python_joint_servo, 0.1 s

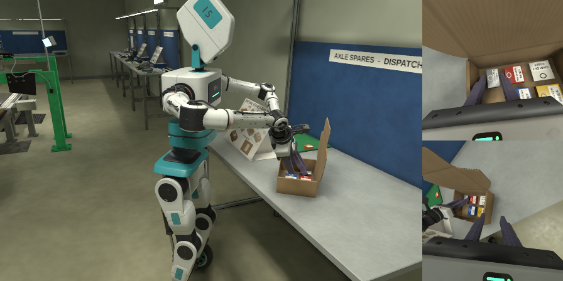R joints 96 59 -102 100 108 -54 36, 524 -193 186, 23 49 -84, 3 -87 -50, 44. L joints 80 25 -108 93 43 -65 87, 578 114 37, 54 6 -84, 3 -100 -5, 42. Torso joints 403. Base. Camera 558 -1372 700, -28 90 -34, 95 30 0
right.servo_j([1.668, 1.032, -1.774, 1.744, 1.885, -0.934, 0.630])
right.gripper.move(0.044)
left.servo_j([1.388, 0.442, -1.887, 1.627, 0.745, -1.139, 1.520])
left.gripper.move(0.042)
torso.move(0.403)
base.move(0.000, 0.000, 0.000)

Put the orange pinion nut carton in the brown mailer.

left.servo_j([1.486, 0.476, -1.860, 1.720, 0.834, -1.208, 1.498])
left.gripper.move(0.046)
